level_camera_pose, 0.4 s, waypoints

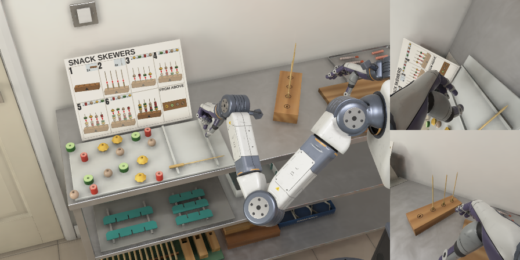R 496 1108 1365, -48 88 -3, -30 -14 94, 96, tips 15 -12 123, 21 106 124, 4 106 125, -13 107 122, -28 104 102. L 26 1150 1195, -39 92 -8, 18 -1 -98, 11, tips 15 -28 125, 15 -66 126, 6 -43 74, -10 -40 66, -21 -39 59. Base. Camera 1261, -1 69 72, 100 1 0
R624777591452588497470486594096t500500500i500500500m500500500r500500500l500500500 L506787549461592492518499402011t500500500i500500500m500500500r500500500l500500500 B500500500

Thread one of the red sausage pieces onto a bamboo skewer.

L490798531434573482526500403011i499500500r500500499
